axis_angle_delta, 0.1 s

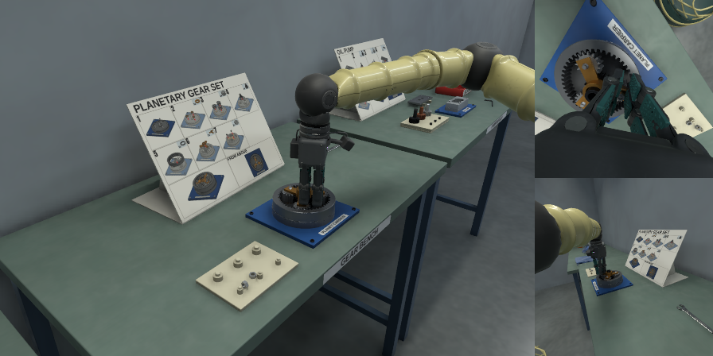R 699 -88 80, 0 0 -100, -40 92 0, 13. Base. Camera 292 634 530, 53 -72 -44, -81 -59 0

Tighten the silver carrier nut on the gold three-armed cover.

position: -0.1 0.6 0.0; rotation: 0.01 0.00 -1.00 16.7; gripper: 0.0
base: 0.0 0.0 0.0
